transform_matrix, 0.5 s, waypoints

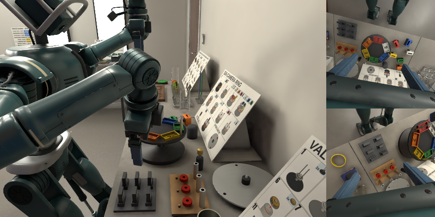R 378 -298 229, -3 36 -93, 19 92 35, 110. L 352 27 390, 0 0 -100, 0 100 0, 110. Base. Camera 424 -774 505, 1 93 -37, 100 -2 -2
right matrix: -0.981 0.192 -0.035 0.378 0.167 0.918 0.360 -0.298 0.101 0.348 -0.932 0.229; gripper: 0.110
left matrix: -1.000 0.000 0.000 0.352 0.000 1.000 0.000 0.027 0.000 0.000 -1.000 0.390; gripper: 0.110
base: 0.000 0.000 0.000

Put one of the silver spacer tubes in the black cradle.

right matrix: -1.000 -0.002 -0.001 0.395 -0.002 1.000 0.007 -0.236 0.001 0.007 -1.000 0.243
